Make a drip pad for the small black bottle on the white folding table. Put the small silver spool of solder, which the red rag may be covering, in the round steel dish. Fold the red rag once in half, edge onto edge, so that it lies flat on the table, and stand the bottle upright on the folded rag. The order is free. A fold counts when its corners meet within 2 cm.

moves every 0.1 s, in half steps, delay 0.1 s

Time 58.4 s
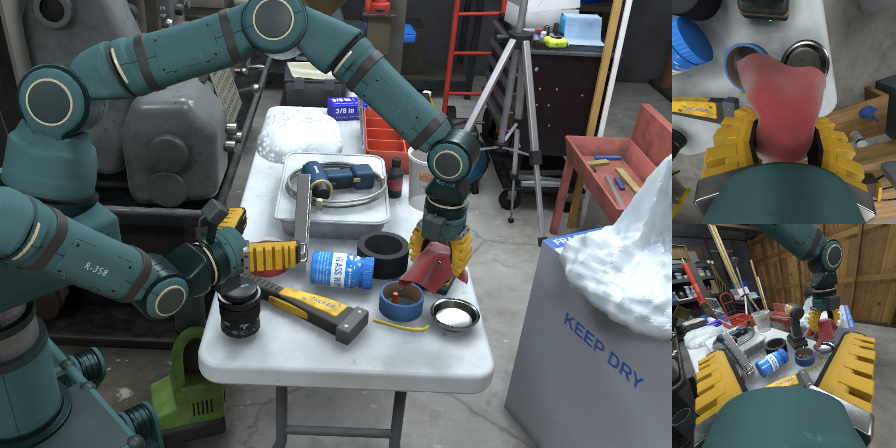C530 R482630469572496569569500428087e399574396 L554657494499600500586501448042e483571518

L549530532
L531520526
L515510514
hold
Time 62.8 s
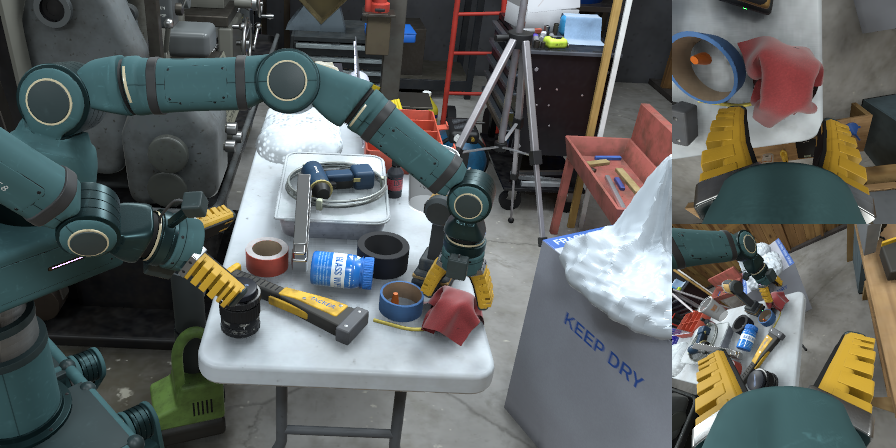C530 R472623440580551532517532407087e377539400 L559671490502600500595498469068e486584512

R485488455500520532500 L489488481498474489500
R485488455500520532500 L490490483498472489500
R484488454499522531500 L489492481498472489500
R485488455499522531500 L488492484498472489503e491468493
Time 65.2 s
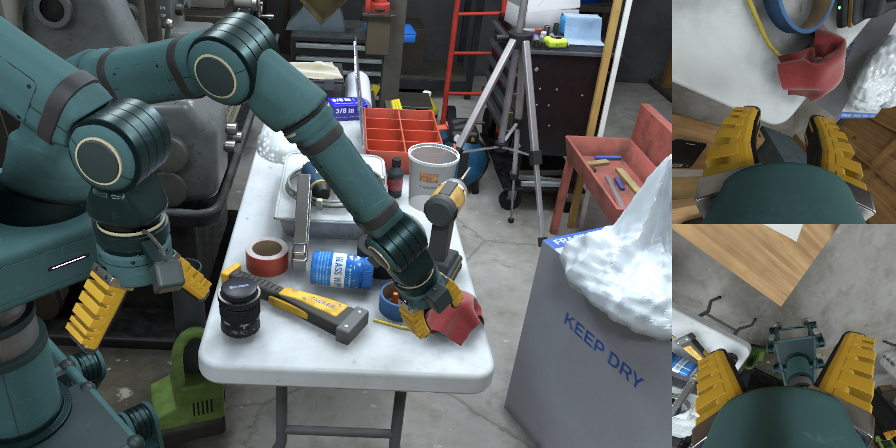C530 R455611394500600500428500431087e381529417 L548669475542586530570448549050e470567471

L496516498517490481507
L495516499522488478500
L493516500524486474500
L492518498524484474507
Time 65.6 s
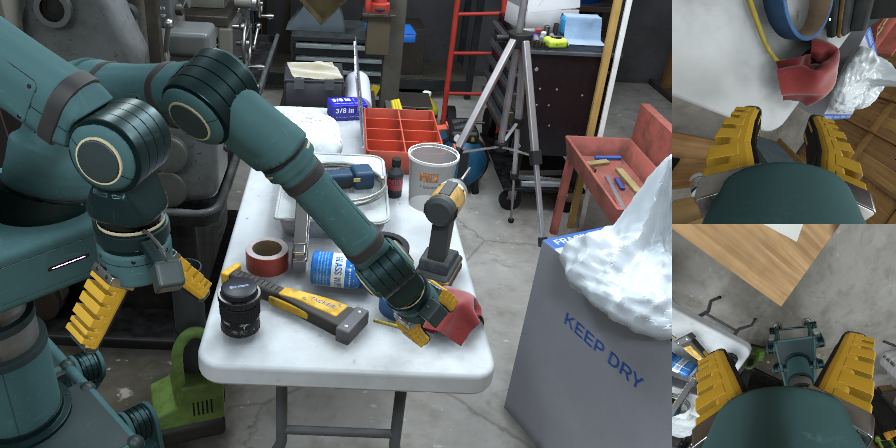C530 R455611394500600500428500431087e381529417 L547673475551573546557431546048e462578454

L494518497524486474500
L495518499524486474500
L496518500524486474500
L498518504522486475500
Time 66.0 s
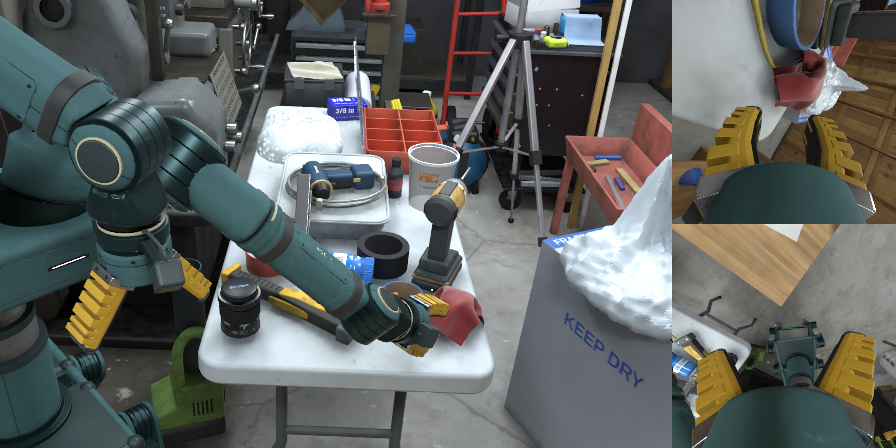C530 R455611394501600500428500431087e381529417 L546677475558552563537415537047e454596444

L503520510520490479500
L510520517514494485500
L517520525510498489500
L520516526508500493500
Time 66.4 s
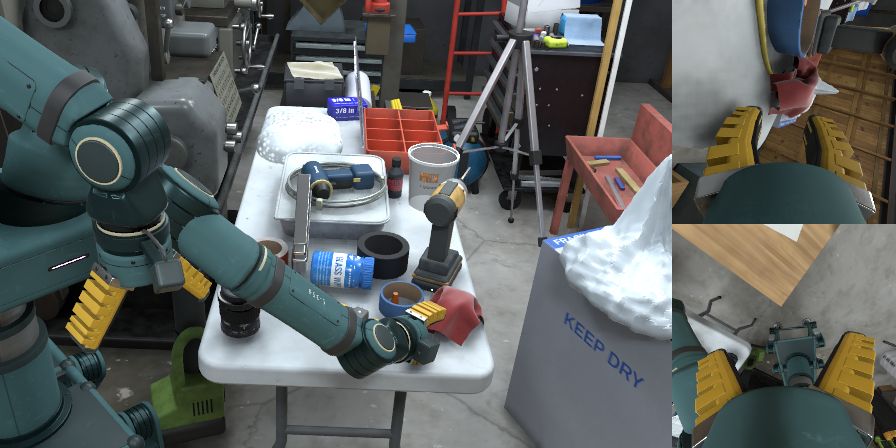C530 R455611394501600500428500431087e381529417 L548681478560537571524407528047e453610444

L513510518505500497500
hold
L505510509
L504510507
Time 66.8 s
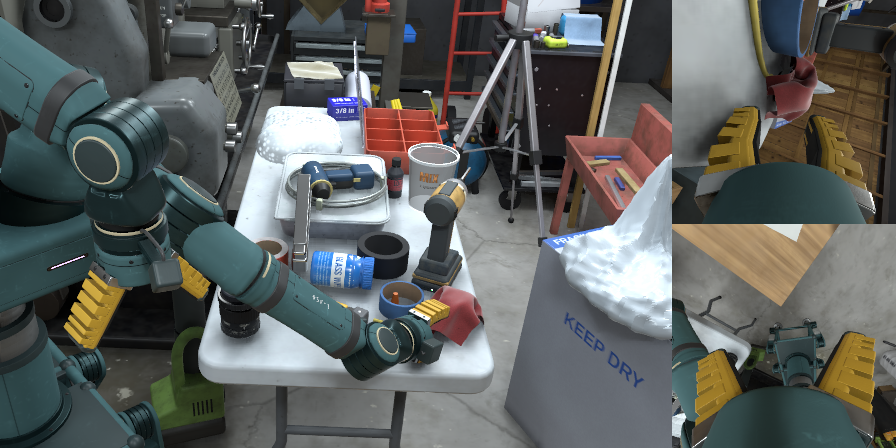C530 R455611394501600500428500431087e381529417 L549681479560535572523406527048e454611445

L504510507
L506504515502500499503
L510498524502500499503
L516498530
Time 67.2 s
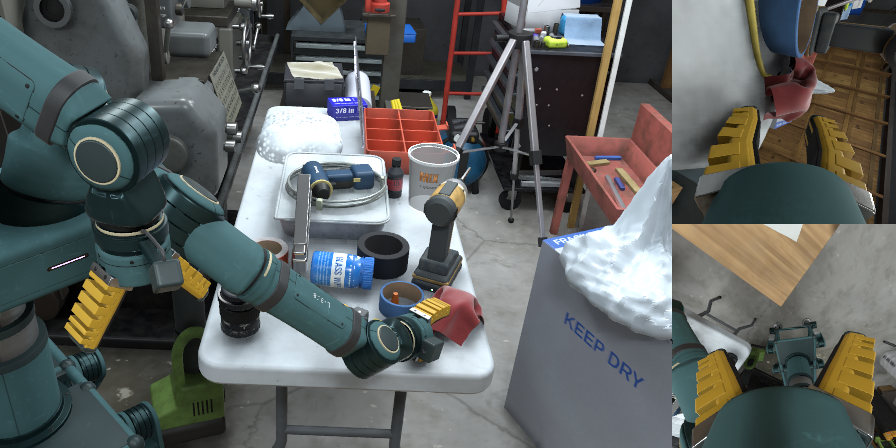C530 R455612394501600500428500431087e381529417 L550681482560535572523406527048e455611446

L516496523502500496497
L510492513506500494500
L503486505509500492500
L500480504514500489500
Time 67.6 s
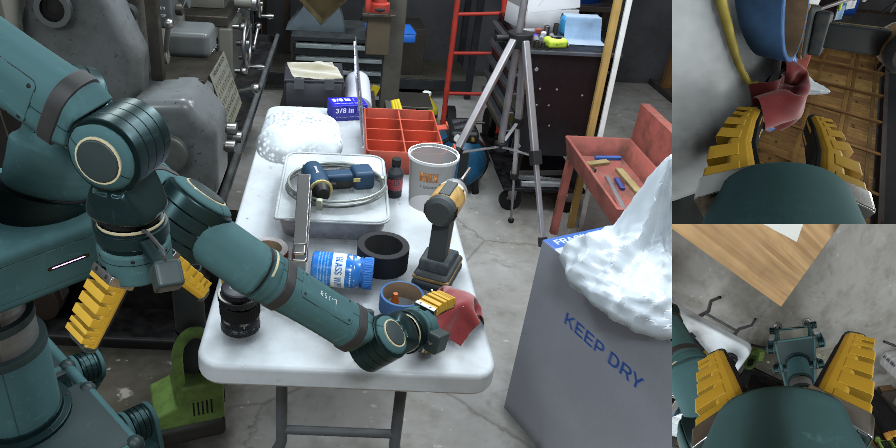C530 R455611394501600500428500431087e381529417 L552679485561530573519405523045e455613447

L499478503516500488500
L500482500513500487500
L501486502510500489500
L501492502506500494500
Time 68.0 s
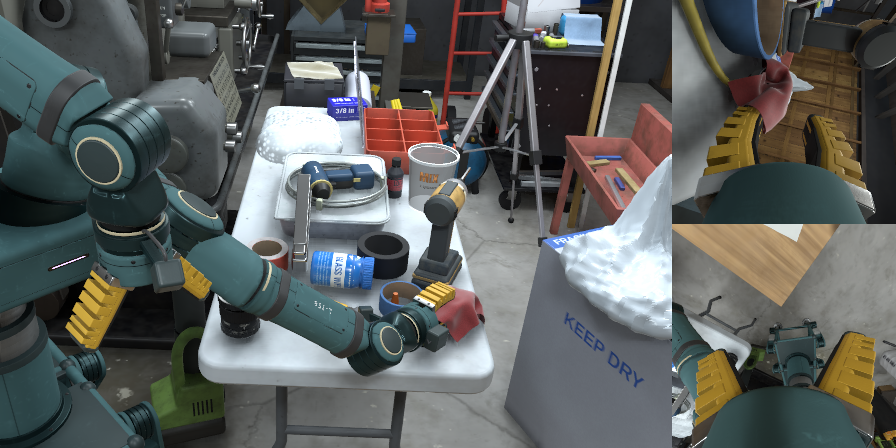C530 R455611394501600500428500431087e381529417 L552675486563517576511401513045e453618446

L500496500
hold
hold
L503502505500500500488
L505502509500500500476
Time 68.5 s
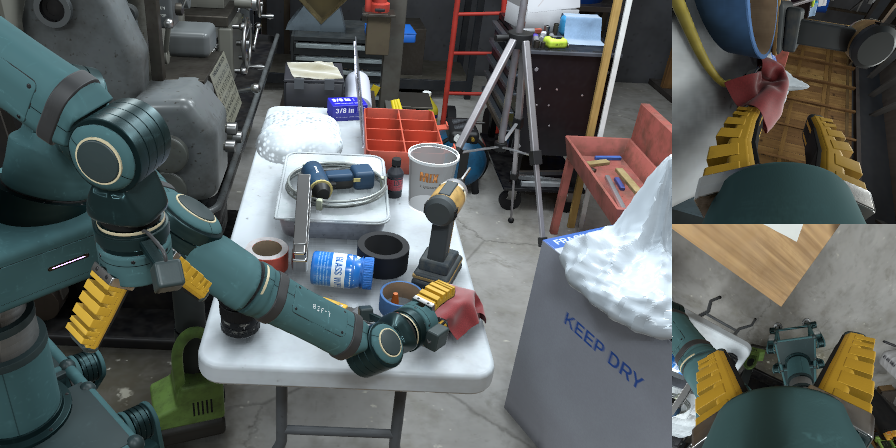C530 R455611394501600500428500431087e381529417 L553675486563516576510401512045e453618446

L506504506
L504506502500500500464
L501510502
L498510501501500502483
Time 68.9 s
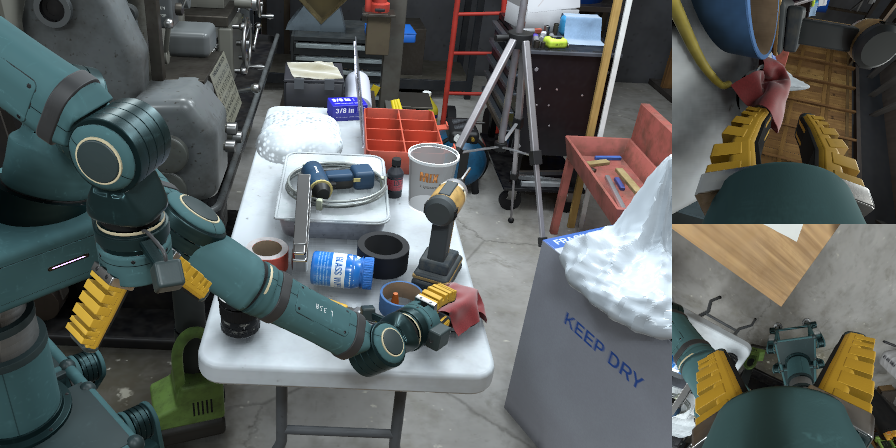C530 R455611394501600500428500431087e381529417 L554676487563515576510401512011e454620447

L499508498
L499508498
L500508500
L500506500
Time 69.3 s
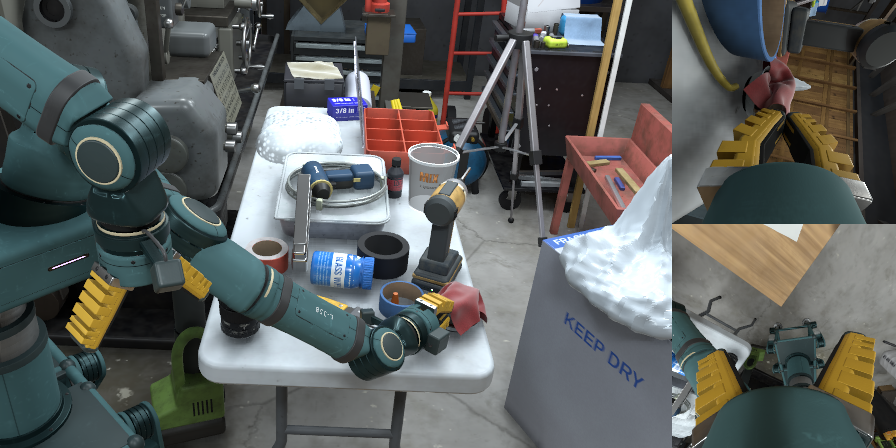C530 R455611394501600500428500431087e381529417 L553678487563516576510401512000e454621448

hold
hold
hold
hold
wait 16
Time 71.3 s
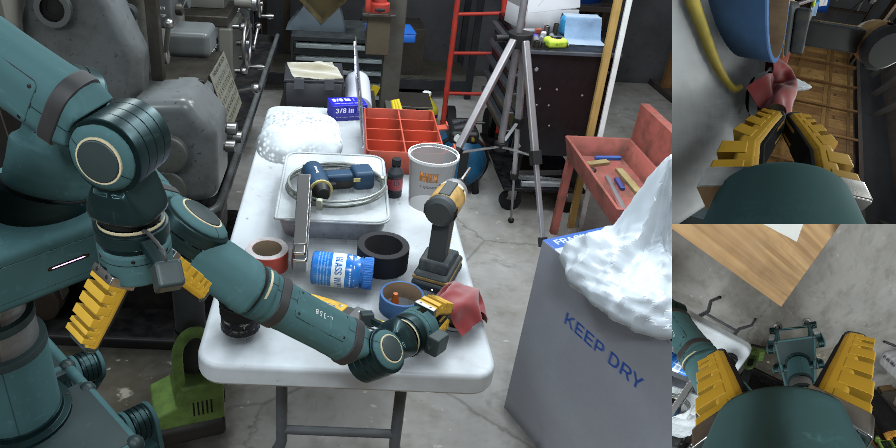C530 R455611394501600500428500431087e381529417 L553678487563516576510401512000e454621448

hold
hold
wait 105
L500498500500500500526
L500496500
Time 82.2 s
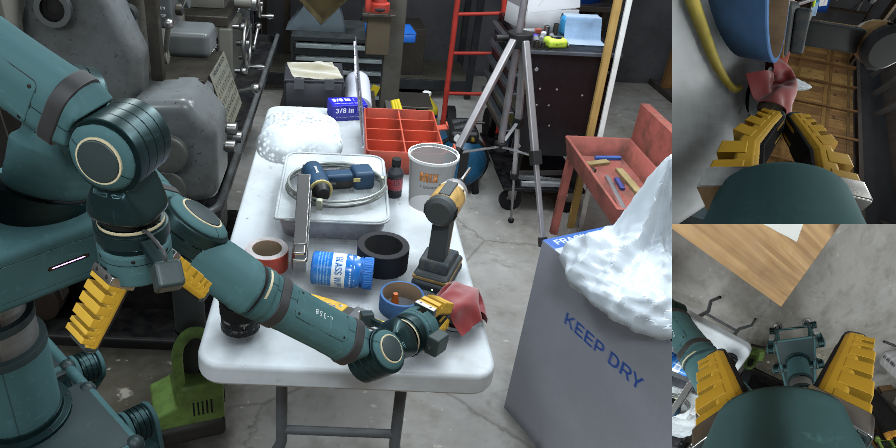C530 R455611394501600500428500431087e381529417 L553678487563516576510401512000e454621448

L501494502
L501494506
L504494511
L508496514
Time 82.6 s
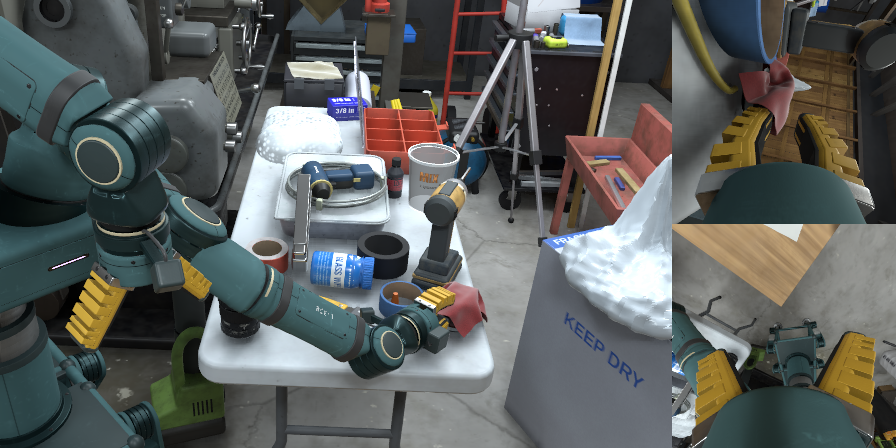C530 R455611394501600500428500431087e381529417 L554677488563516576510401512028e454620448

L512498516
L511498514
L507498508
hold
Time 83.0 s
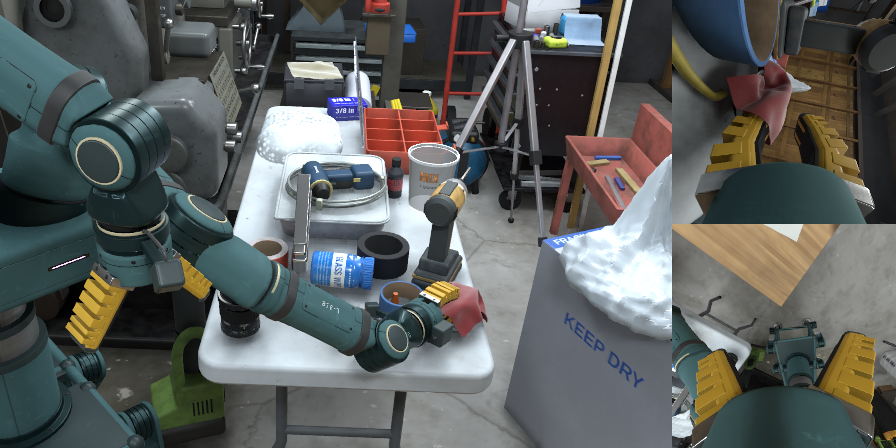C530 R455611394501600500428500431087e381529417 L556676491563516576510401512028e456620449

hold
hold
L500502500500500500485
hold
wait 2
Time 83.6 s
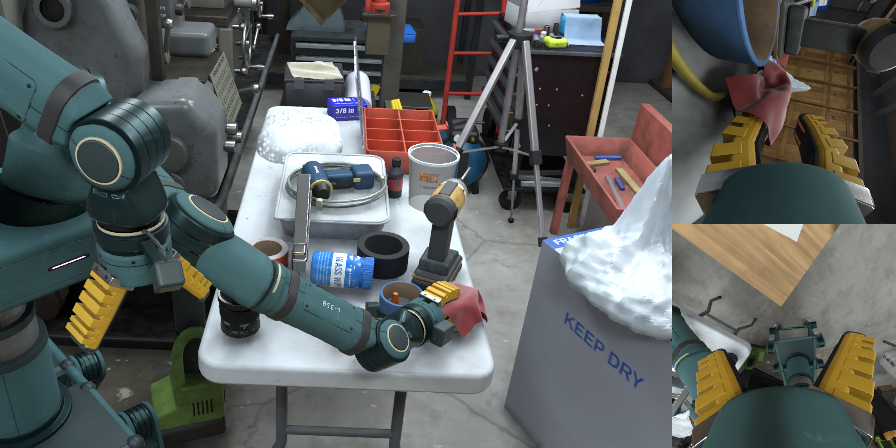C530 R455611394501600500428500431087e381529417 L556677491563516576510401512026e456620450

hold
hold
L500500500500500500485
hold
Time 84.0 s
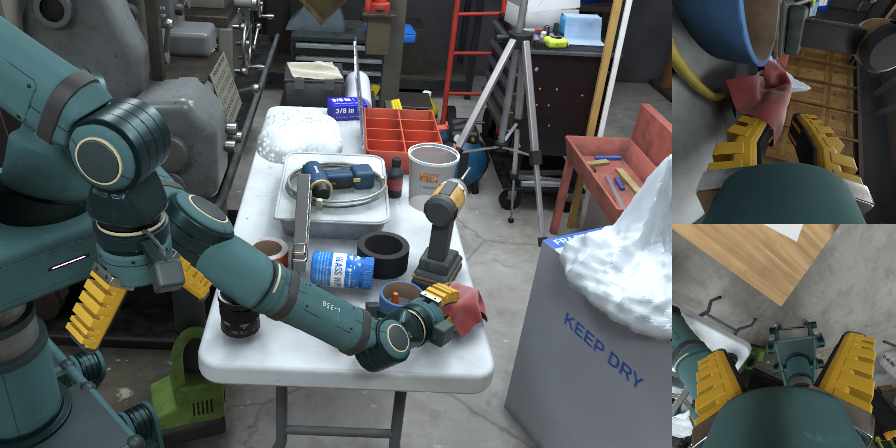C530 R455611394501600500428500431087e381529417 L556677491563516576510401512010e456620450

hold
hold
hold
hold
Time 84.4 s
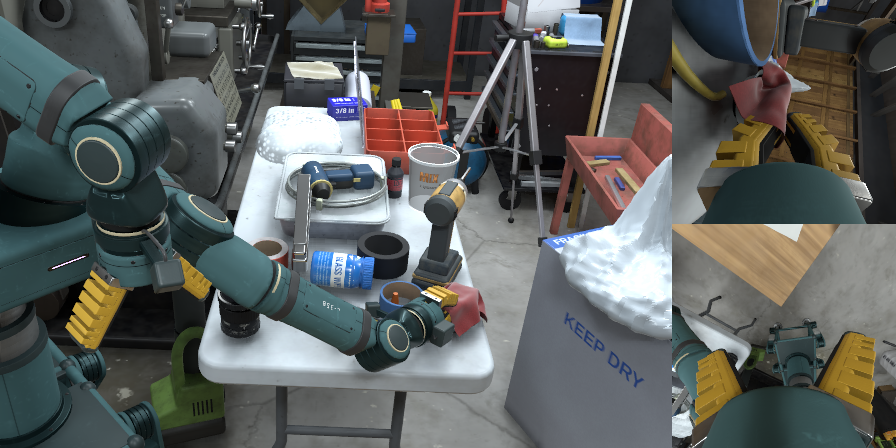C530 R455611394501600500428500431087e381529417 L556677491563516576510401512000e456620450

hold
hold
hold
hold
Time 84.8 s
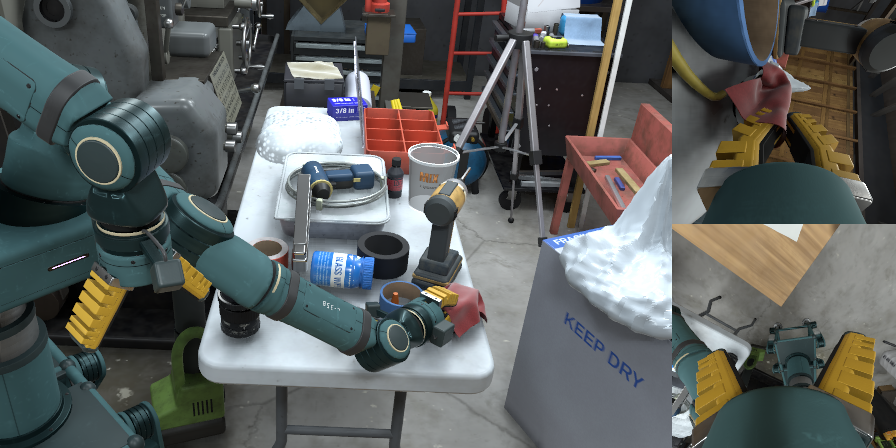C530 R455611394501600500428500431087e381529417 L556677491563516576510401512000e456620450

hold
hold
hold
hold
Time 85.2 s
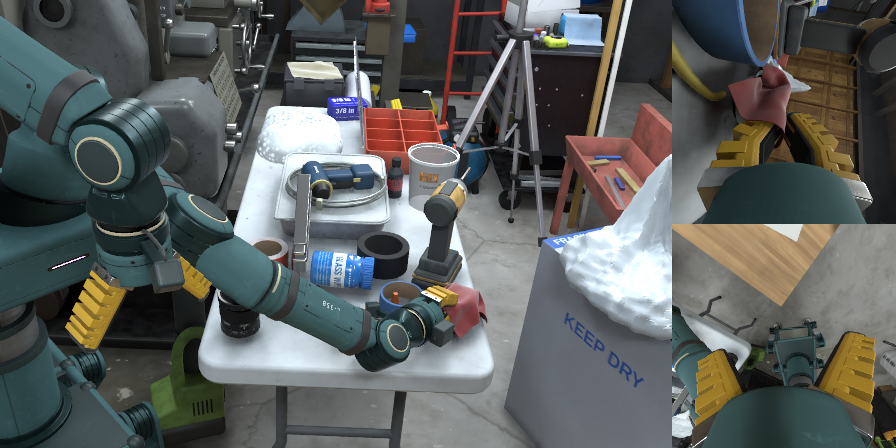C530 R455611394501600500428500431087e381529417 L556677491563516576510401512000e456620450

hold
hold
L500500500
hold
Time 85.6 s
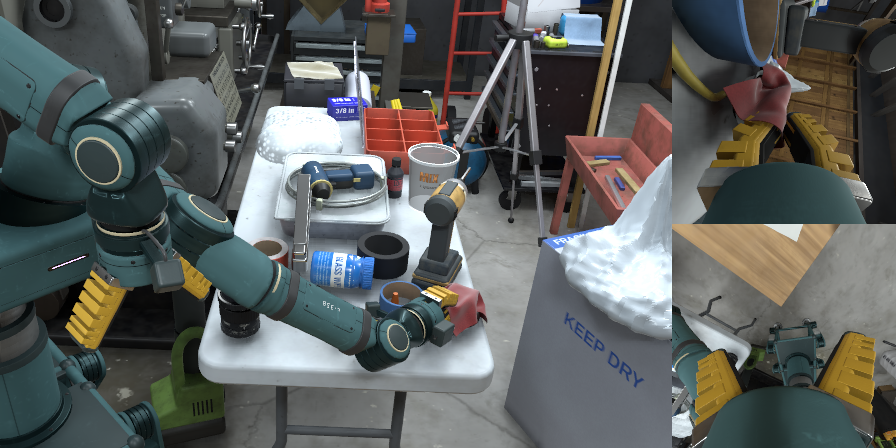C530 R455611394501600500428500431087e381529417 L556677491563516576510401512000e456620450

hold
hold
hold
hold
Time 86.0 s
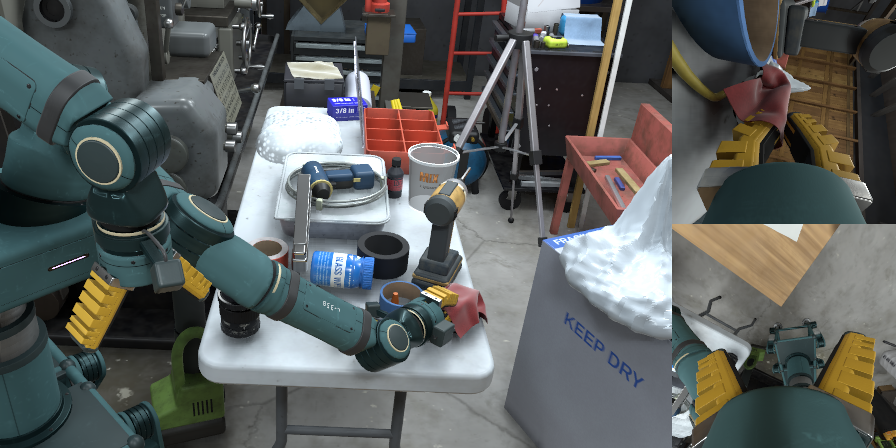C530 R455611394501600500428500431087e381529417 L556677491563516576510401512000e456620450

hold
hold
hold
hold
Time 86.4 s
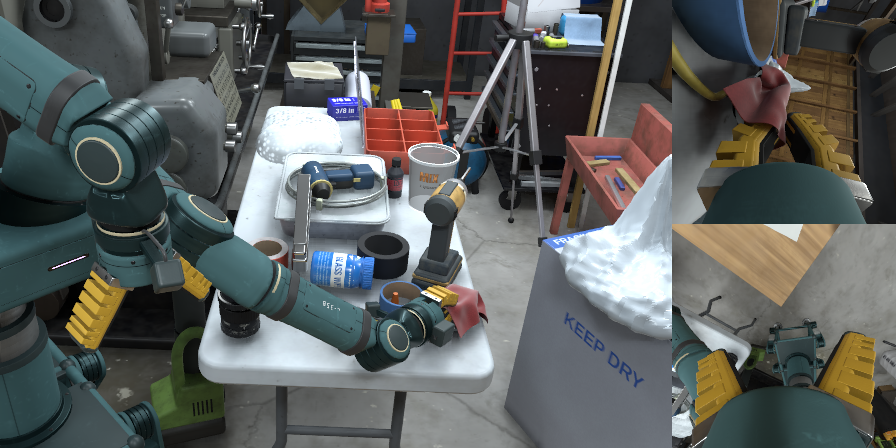C530 R455611394501600500428500431087e381529417 L556677491563515576510401512000e456620450

hold
hold
hold
hold
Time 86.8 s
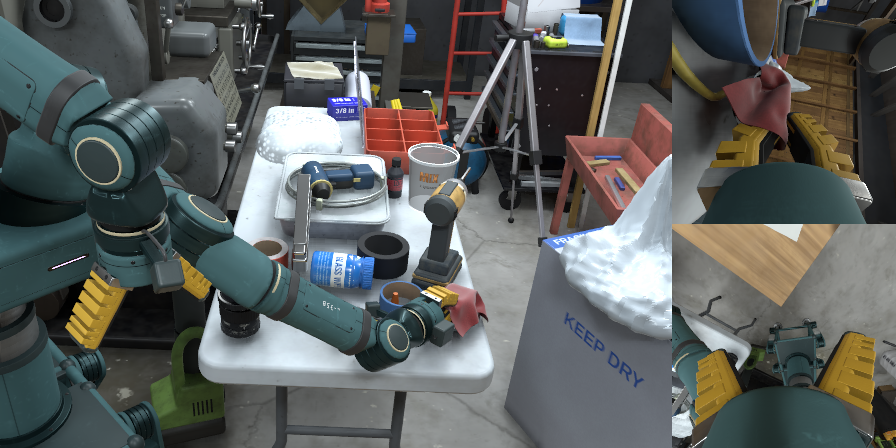C530 R455611394501600500428500431087e381529417 L556677491563515576510401512000e456620450

hold
hold
hold
hold
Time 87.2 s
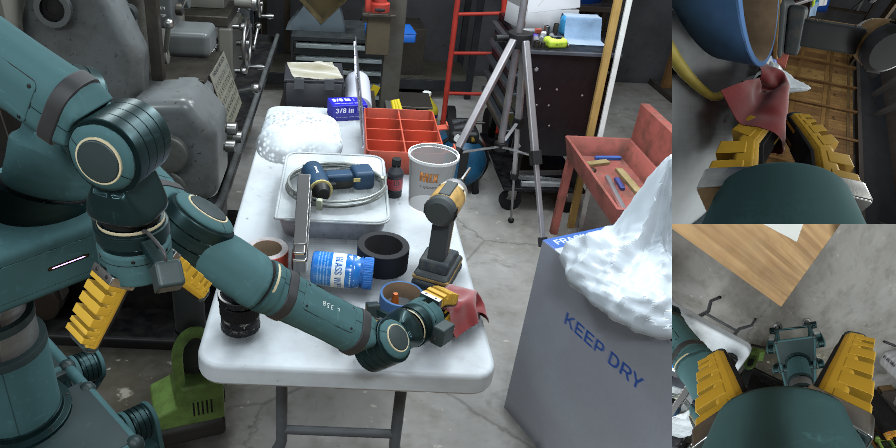C530 R455611394501600500428500431087e381529417 L556677491563516576510401512000e456620450

hold
hold
hold
hold
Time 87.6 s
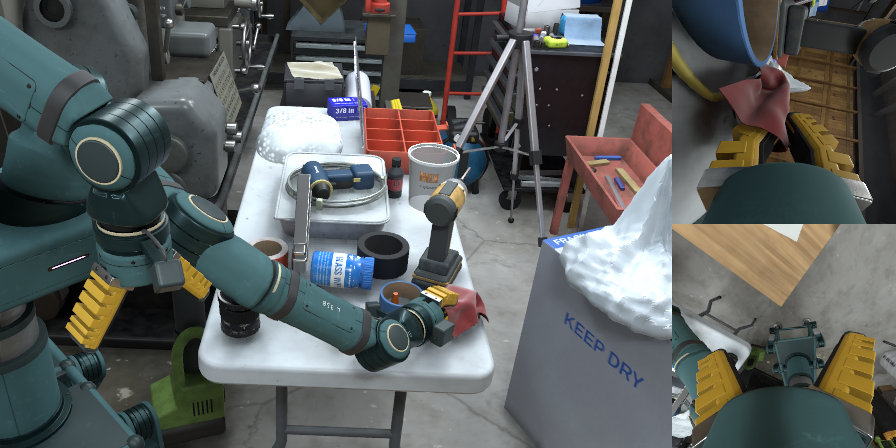C530 R455611394501600500428500431087e381529417 L556677491563516576510401512000e456620450

hold
hold
hold
hold
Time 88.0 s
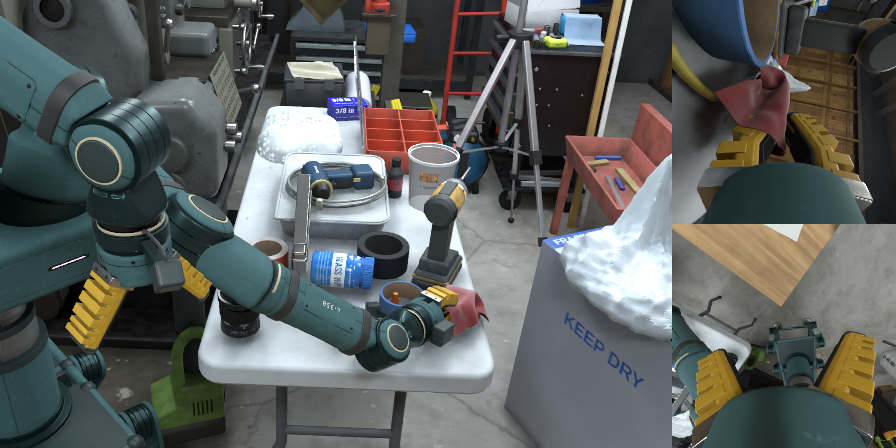C530 R455611394501600500428500431087e381529417 L556677491563516576510401512000e456620450

hold
hold
hold
hold
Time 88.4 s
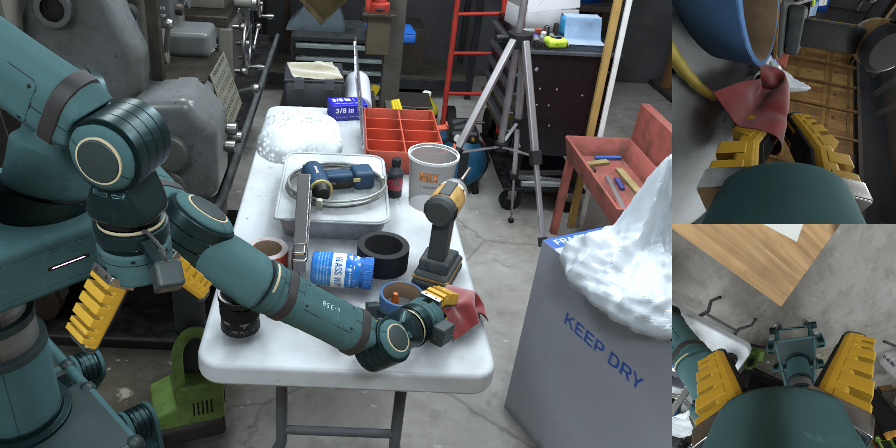C530 R455611394501600500428500431087e381529417 L556677491563516576510401512000e456620450

hold
hold
hold
hold
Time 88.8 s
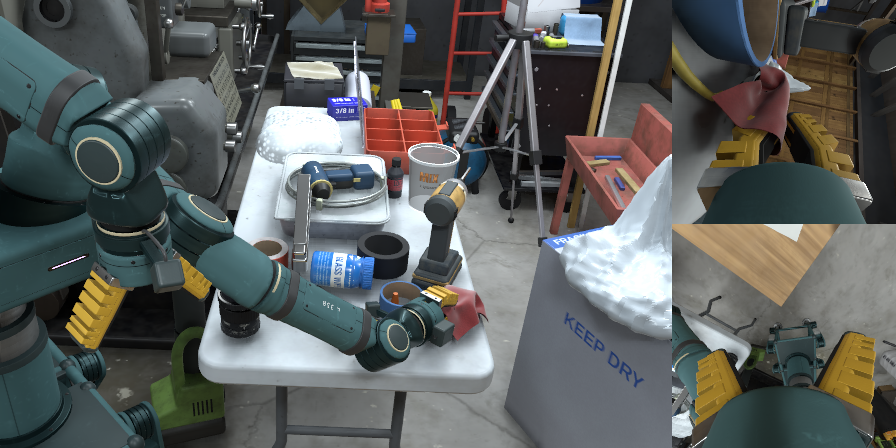C530 R455611394501600500428500431087e381529417 L556677491563516576510401512000e456620450

hold
hold
hold
hold
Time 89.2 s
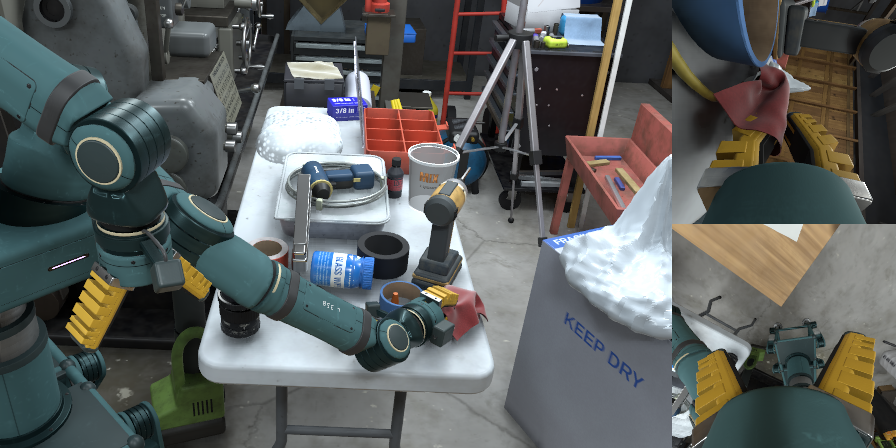C530 R455611394501600500428500431087e381529417 L556677491563516576510401512000e456620450

hold
hold
hold
hold
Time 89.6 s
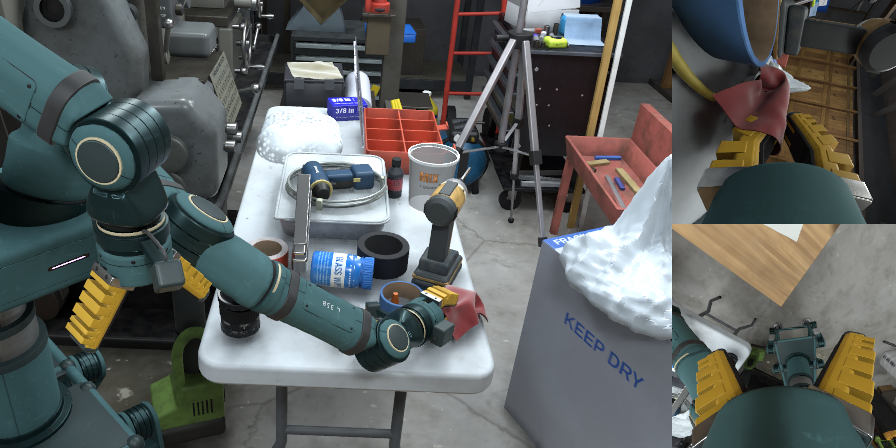C530 R455611394501600500428500431087e381529417 L556677491563516576510401512000e456620450

hold
hold
hold
hold
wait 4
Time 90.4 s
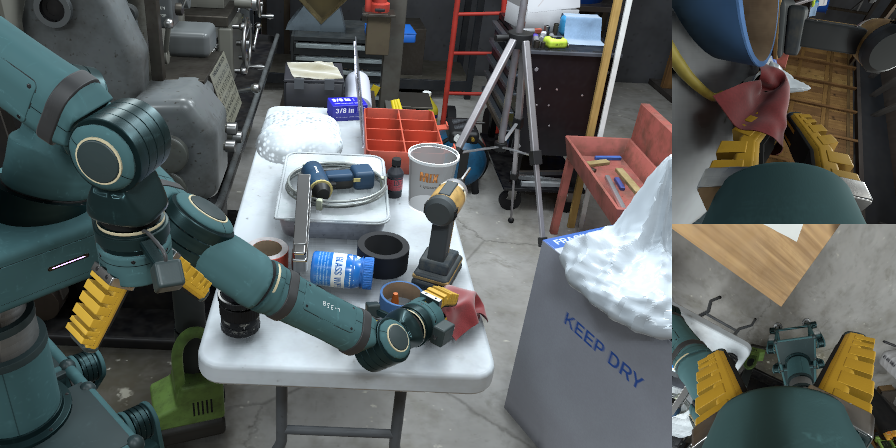C530 R455611394501600500428500431087e381529417 L556677491563516576510401512000e456620450

L501488502493500504500
L504476502486500511500
L504462502480500517500
L505454504475500521500
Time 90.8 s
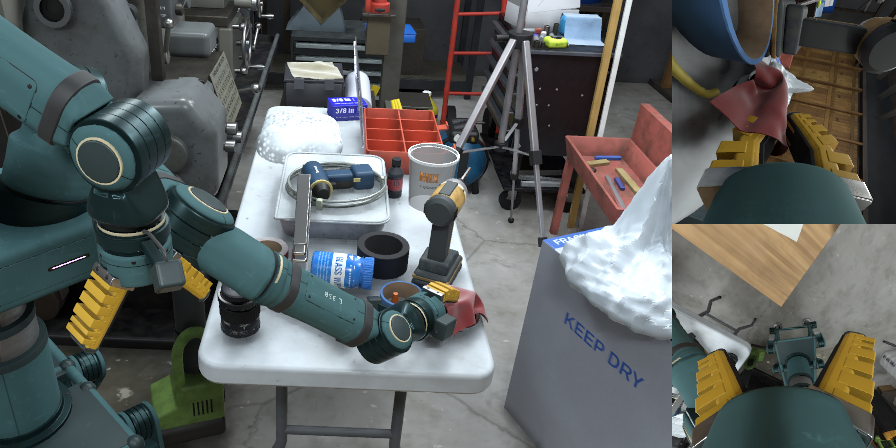C530 R455611394501600500428500431087e381529417 L556673492562525574516403519000e457610448

L505456504472500523500
L505458504469498523500
L504462502469496523500
L504462502470496524500
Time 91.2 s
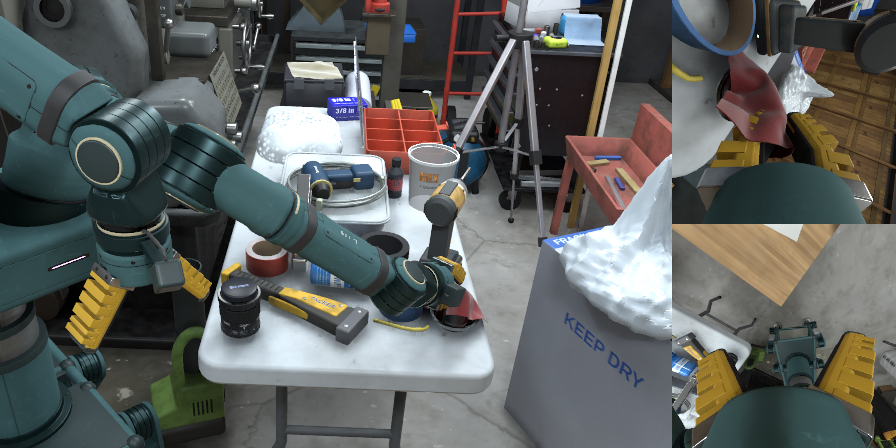C530 R455611394501600500428500431087e381529417 L557664492555550567531413539000e463586454

L502464503472496523500
L502464503472496523500
L501464502469496523500
L499466498469494523500
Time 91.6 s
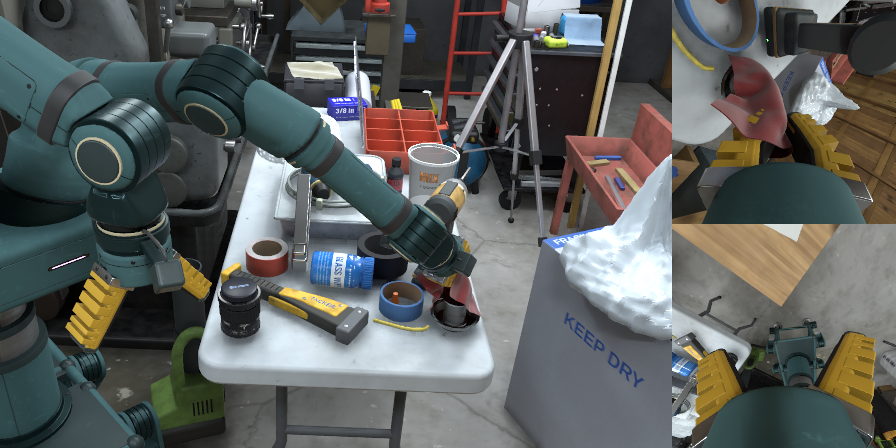C530 R455611394501600500428500431087e381529417 L558655493543572555544430557000e470568470

L499466494469494523500
L497466490468492521500
L494468490468492521500
L493468488470492520500
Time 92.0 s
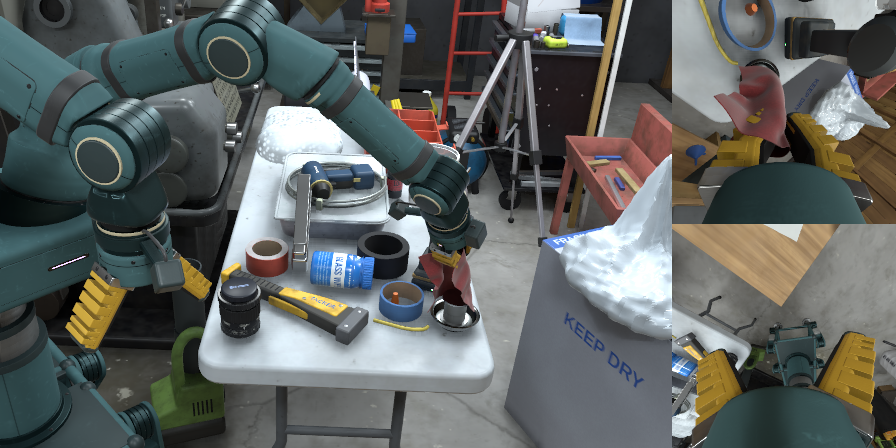C530 R455611394501600500428500431087e381529417 L557648491527589538550453573000e473559485

L493472488472492519500
L491474489472492519500
L493480492479494515500
L497486495486496511500
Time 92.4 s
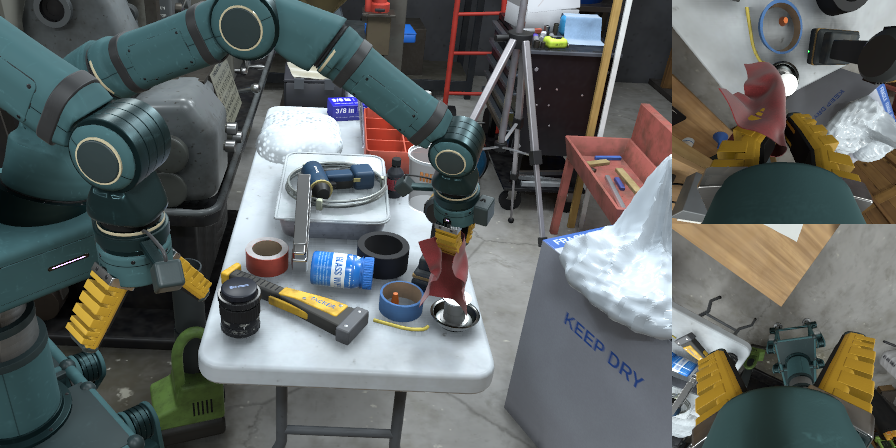C530 R455611394501600500428500431087e381529417 L555641489513597519551477583000e475556494

L498494497
L500498500497500502500
hold
hold
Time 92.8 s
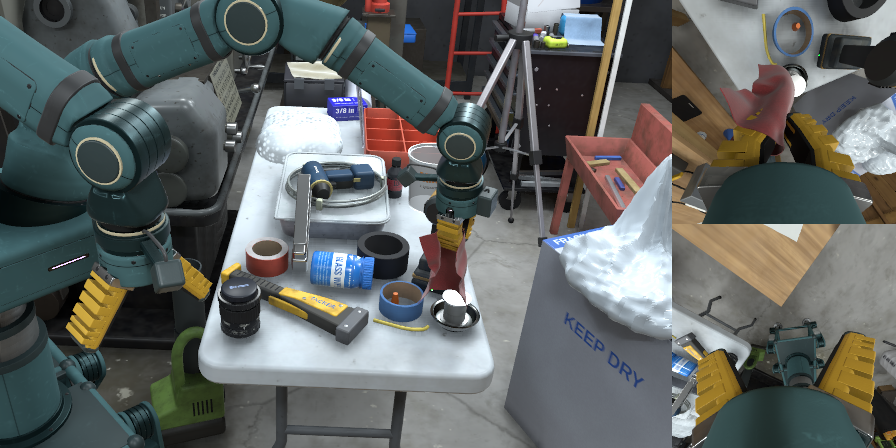C530 R455611394501600500428500431087e381529417 L555640488509599515551483584000e475557496

hold
hold
hold
hold
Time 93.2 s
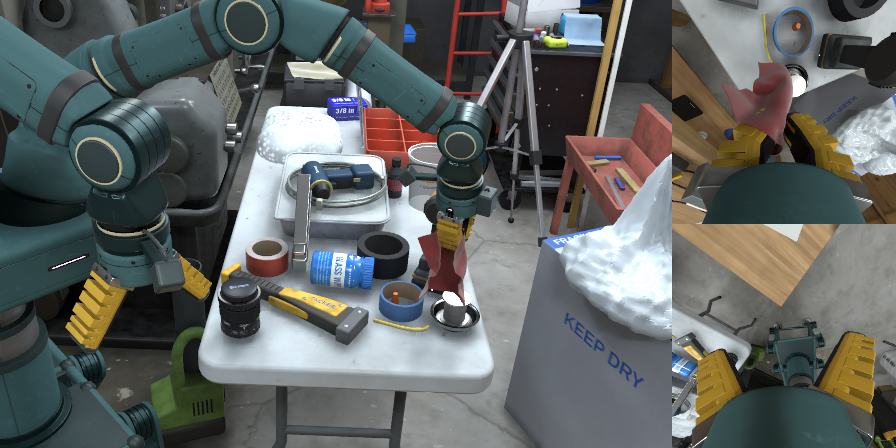C530 R455611394501600500428500431087e381529417 L555640488509599515551483584000e475557496

hold
hold
hold
hold
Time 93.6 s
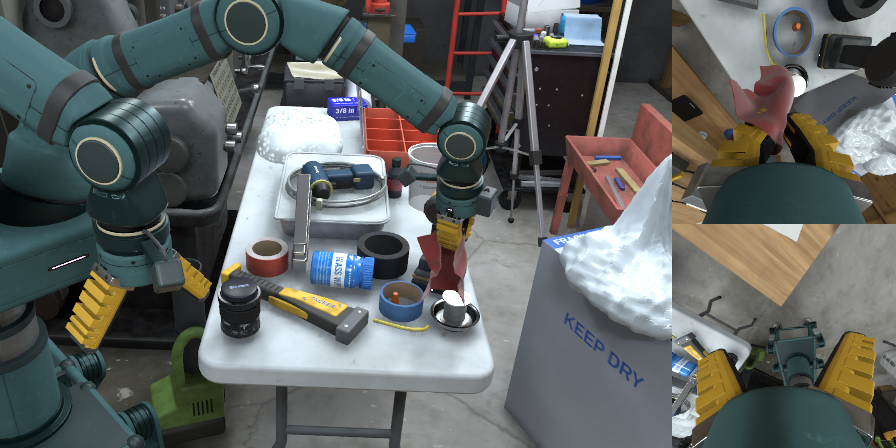C530 R455611394501600500428500431087e381529417 L555640488509599515551483584000e475557496

hold
hold
hold
hold
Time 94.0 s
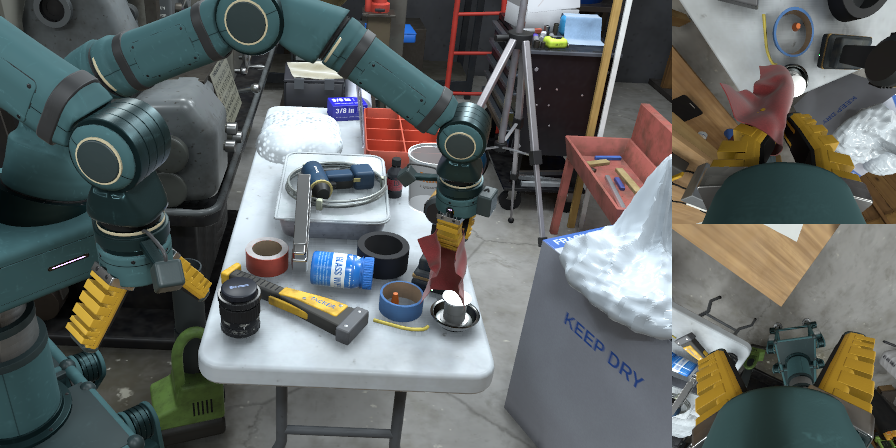C530 R455611394501600500428500431087e381529417 L555640488509599515551483584000e475557496

hold
hold
hold
hold
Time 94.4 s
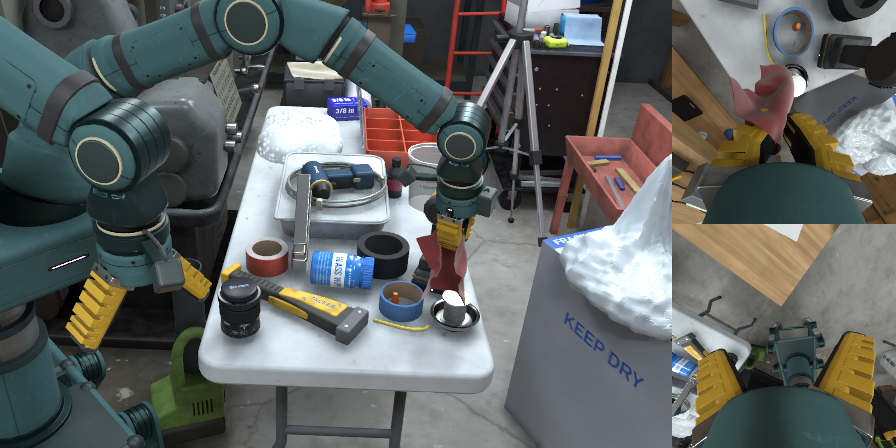C530 R455611394501600500428500431087e381529417 L555640488509599515551483584000e475557496

hold
hold
hold
hold
